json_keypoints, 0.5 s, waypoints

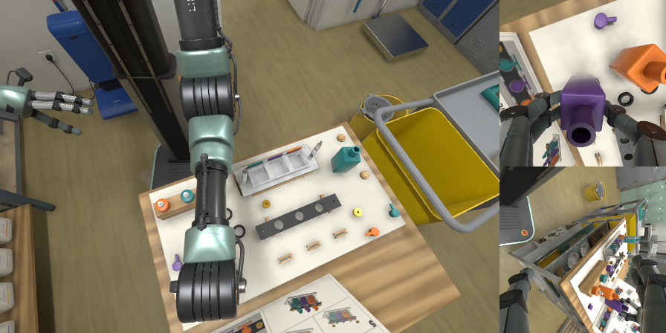R 190 -77 195, -3 76 -65, 1 65 76, 126, tips 0 -75 146, 12 74 147, -12 74 147. L 565 282 127, 1 2 -100, -100 -1 -1, 44, tips 0 30 145, 12 -31 147, -12 -31 147. Base. Camera 528 315 692, -38 6 -92, 4 100 5
{"right": {"points": [194.2, -167.4, 273.6, 189.3, -124.3, 140.0, 190.9, -28.9, 250.6], "thumb": [0.0, -74.9, 145.6], "index": [11.5, 73.7, 146.7], "middle": [-11.5, 73.7, 146.7]}, "left": {"points": [563.4, 280.0, 247.4, 532.8, 281.9, 127.0, 596.5, 282.5, 127.7], "thumb": [0.0, 30.1, 145.1], "index": [11.5, -30.8, 146.6], "middle": [-11.5, -30.6, 146.5]}, "base": [0.0, 0.0, 0.000]}

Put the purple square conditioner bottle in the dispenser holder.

{"right": {"points": [194.0, -166.6, 273.9, 189.2, -123.6, 140.2, 190.7, -28.0, 250.8], "index": [11.5, 73.6, 146.8], "middle": [-11.5, 73.6, 146.8]}, "left": {"points": [562.5, 280.0, 247.6, 539.5, 282.1, 127.3, 588.4, 281.9, 127.9], "thumb": [0.0, 2.6, 135.3], "index": [11.5, -7.8, 140.6], "middle": [-11.5, -8.6, 140.6]}, "base": [-33.9, -12.1, 0.084]}
